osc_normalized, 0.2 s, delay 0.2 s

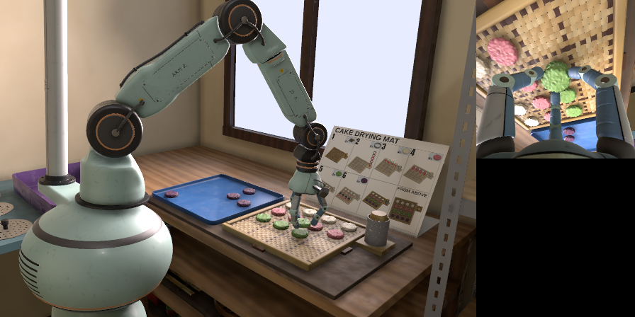R 444 -207 876, -1 1 -100, -62 78 1, 46, tips 0 -30 147, 26 16 147, -27 15 147. Base. Camera -440 -858 1349, 67 70 -26, 73 -69 2

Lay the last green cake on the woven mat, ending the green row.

[-0.002, -0.113, -0.094, 0.000, 0.000, 0.000, 0.56, 0.000, 0.000, 0.000, 0.000, 0.000, 0.000, 0.000, 0.000, 0.000, 0.000, 0.000, 0.000]
